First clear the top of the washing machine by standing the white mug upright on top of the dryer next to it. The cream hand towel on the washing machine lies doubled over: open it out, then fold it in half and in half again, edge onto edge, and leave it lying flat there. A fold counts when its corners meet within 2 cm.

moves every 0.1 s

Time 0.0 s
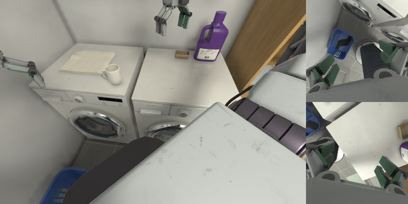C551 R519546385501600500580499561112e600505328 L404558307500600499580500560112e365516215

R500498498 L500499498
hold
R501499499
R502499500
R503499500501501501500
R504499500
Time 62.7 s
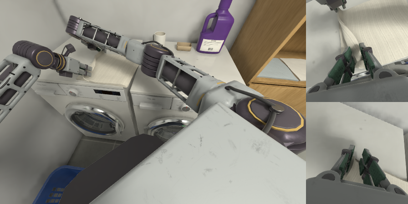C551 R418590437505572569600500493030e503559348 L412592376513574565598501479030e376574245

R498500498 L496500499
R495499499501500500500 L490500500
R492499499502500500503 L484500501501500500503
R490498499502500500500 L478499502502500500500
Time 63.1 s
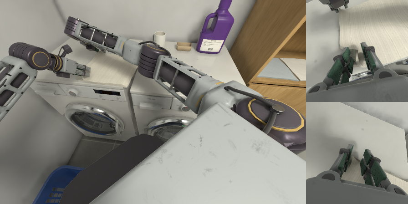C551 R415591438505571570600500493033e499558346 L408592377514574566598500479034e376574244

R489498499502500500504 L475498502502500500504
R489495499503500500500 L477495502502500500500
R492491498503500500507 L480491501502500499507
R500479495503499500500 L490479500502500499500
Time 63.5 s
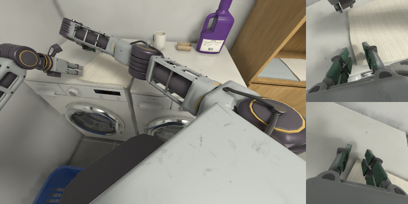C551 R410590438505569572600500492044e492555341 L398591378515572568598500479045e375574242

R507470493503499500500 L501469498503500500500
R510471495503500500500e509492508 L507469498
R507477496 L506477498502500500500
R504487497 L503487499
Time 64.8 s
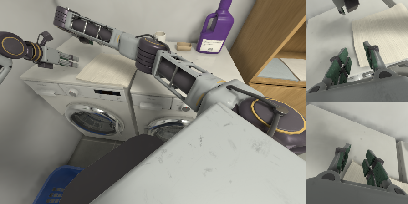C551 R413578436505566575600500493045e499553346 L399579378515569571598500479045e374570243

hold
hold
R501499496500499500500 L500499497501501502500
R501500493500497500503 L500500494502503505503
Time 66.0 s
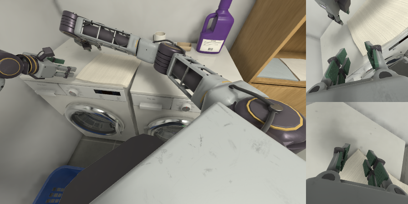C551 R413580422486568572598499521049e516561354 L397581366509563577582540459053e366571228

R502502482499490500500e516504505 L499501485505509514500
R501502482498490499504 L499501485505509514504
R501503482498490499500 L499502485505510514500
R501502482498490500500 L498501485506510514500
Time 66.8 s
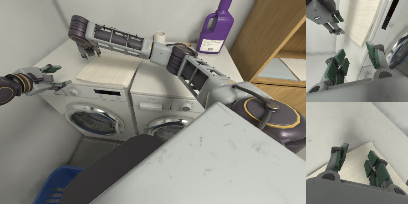C551 R414583407466571562587498549057e530565358 L395583353507552585543575450060e361571210

R502502483498490500500 L500501485505510513500
R501502482498490499500 L499502485505510514503
R501502482498490499500 L499502485505509514500
R501502482498490500503 L499501485505509514500
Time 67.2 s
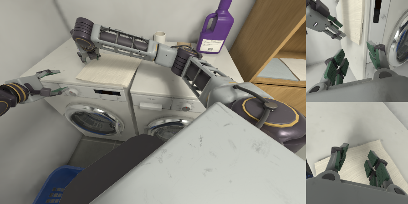C551 R414584399458573554578499562057e535567358 L395585347509547588519586452063e359570201

R502501483499490500500 L499501485505509513500
R502501485499491499500e507500501 L499501486505508512500
R501501488499493499500e504498501 L500501490503506509500
R501500492499496500500 L500500494502504506500
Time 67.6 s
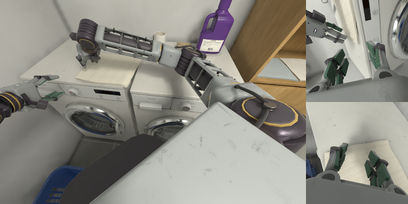C551 R414585393452574547569499572060e539567359 L394586341512543590498590457063e359568194

R501499496499498500500
L501499498
hold
R501499499
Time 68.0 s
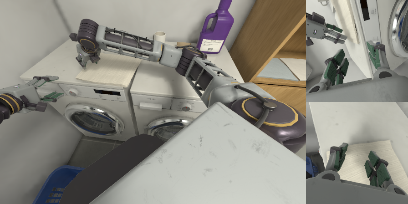C551 R414585392451574546568500573060e539567359 L394586341512542590495591458063e359568192

hold
hold
R500499500
hold
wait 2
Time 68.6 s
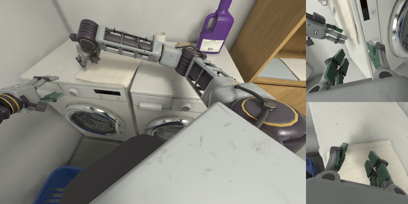C551 R414586392451574546568500573060e539567359 L394586341512542590495591458063e359568192

R501501500
R501504500
R501508500
R501511499
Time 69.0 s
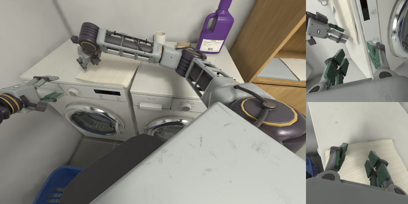C551 R414589393451574545568500573060e539568359 L394586341512542590495591458063e359568192

R501513499
R501512500
R501508500
R501505499
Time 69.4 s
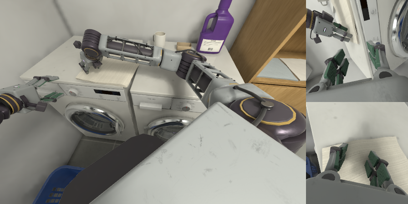C551 R414594393451574546568500573060e540571358 L394586341512542590495591458063e359568192

hold
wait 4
R501502499
R500502498500499500500
R498501497
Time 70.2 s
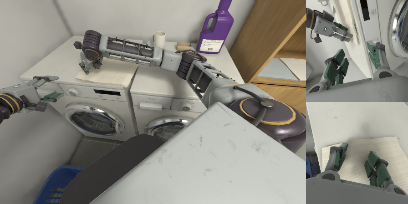C551 R413594393450574546568500574060e540571358 L394586341512542590495591458063e359568193

R495501494500499500500
R491502490500499500500
R489502487500498500500
R488501486500497500500
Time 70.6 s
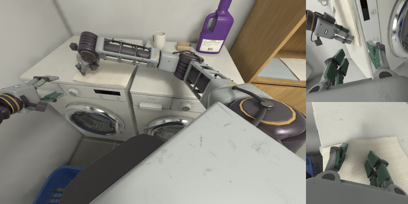C551 R409594389449574545566500575060e537572358 L394586341512542590495591458063e359568193

R488501486
R488502487500498500500
R490502489500498500500
R493502491499498500500
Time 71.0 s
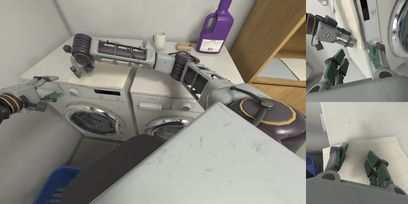C551 R405594384448574543564500577059e533572357 L394586341512542590495591458063e359568193

R496502494
hold
hold
hold
R500501497500500500500
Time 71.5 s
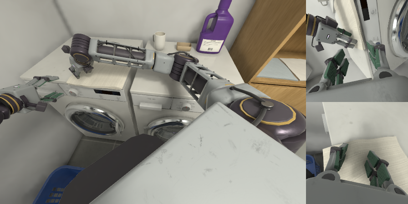C551 R404594384448574543564500577059e532572357 L394586341512542590495591458063e359568193

R500502494500501500500
R499502491
R499502490499502500500
R500502492
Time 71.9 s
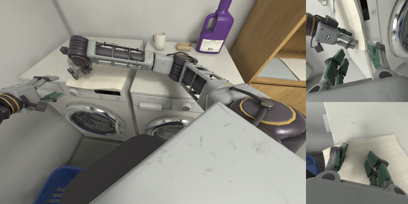C551 R404594381449574544565500576059e531573357 L394586341512542590495591458063e359568193

hold
hold
hold
hold
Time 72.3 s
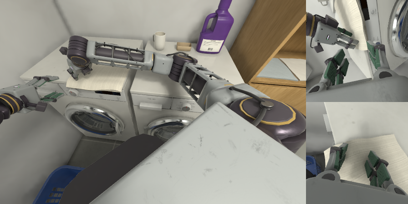C551 R404594380449574544565500576060e531573356 L394586341512542590495591458063e359568193

hold
R501495499
R501487498
R503476496501501500500
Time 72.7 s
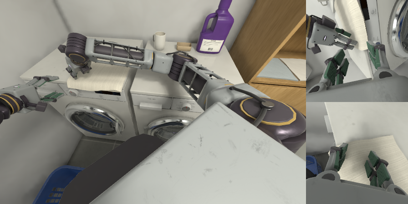C551 R404591380449574544565500576060e531572356 L394586341512542590495591458063e359568192

R508468494501503500500
R516468487502508502500
R523473479503512503500
R529478473504515503500e503493502
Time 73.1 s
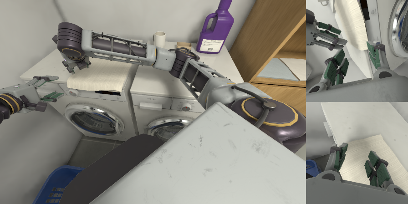C551 R411578373453571553575500566060e532569358 L394586341512542590495591458063e359568192

R533480470505516503500e503493502
R534482469505517503500e500496501
R534483469505517502500e492496499
R530486472505514499500e489495499
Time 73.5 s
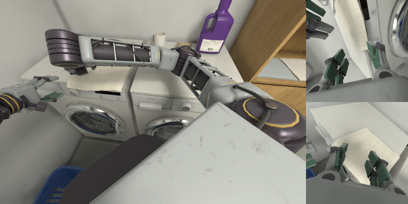C551 R425571359465564568589499546060e533566358 L394586341512542590495591458063e359568193

R525491476505510495500e487492499
R519498481505504490500e489486500
R514502486505499486500e492484501
R512505489505497484500e493481501
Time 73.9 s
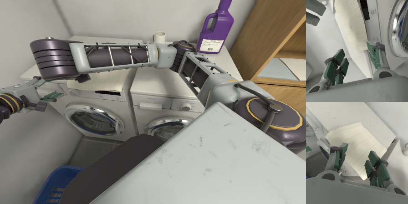C551 R433571352478563575589481542060e529561359 L394586341512542590495591458063e359568193

R511507489504496483503e495470502
R510506489504495483500e494462501
R511506490504495483500e495461499
R511506490504495483500e494461497
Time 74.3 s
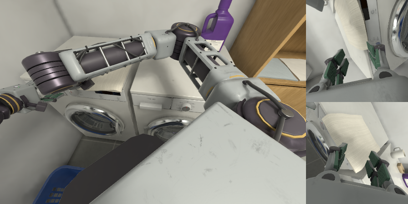C551 R437574348488562578577457546063e527546359 L394586341512542590495591458063e359568193

R511506490504495483500e490466494
R510505489504495483500e488469492
R510505490504495483500e488469491
R511506490504496483500e487472490
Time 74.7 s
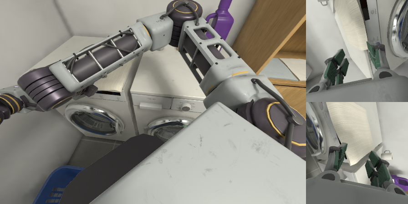C551 R441578343498558581559435548063e522531356 L394586341512542590495591458063e359568193

R511505490504496483500e485475488
R510506489504495483500e485476487
R510505490504495483500e485477486
R510505490504495483500e484479485
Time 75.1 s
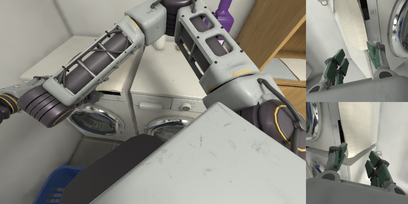C551 R445580339506552585537419547063e516520350 L394586341512542590495591458063e359568193

R510506490504496484500e483481485
R510506490504496484500e483483484
R510506491505496484500e482485483 L502500501501501500500
R509511494506496486500e480490483 L502506502503501500500
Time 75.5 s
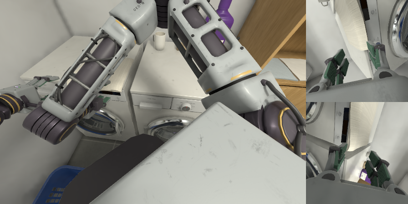C551 R448584335512543589512410542063e508512343 L394586341513541590495591460063e359568193

R507516498508497490500e477494482 L502513504506500500500
R505522503510499494500e472496477 L502521507509500499500
R503526507512500497500e466496471 L502526509512500499500e508527501
R503526508512500498500e464499468 L503527509513500499500e510530501
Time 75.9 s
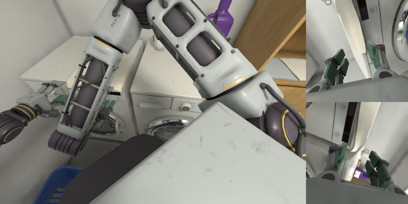C551 R450595336514526595503404526063e496509333 L394596345513527595496596473063e361577192

R503524507511500499500e466503467 L504525507512500499500e513534501
R503520506509500499500e473508475 L504521506510500499500e514534501
R502514504506500499500e483511487 L502514504507500499500e513529501
R502507502503500500500 L502507502504500500500e509518501
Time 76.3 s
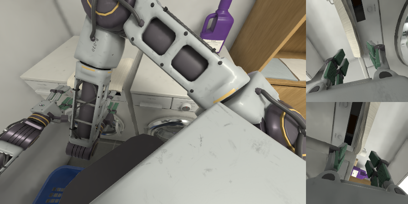C551 R450603339514514598501401514063e484512322 L395605347514515598498599486063e367589192

hold
R501499500
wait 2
L501499500
hold
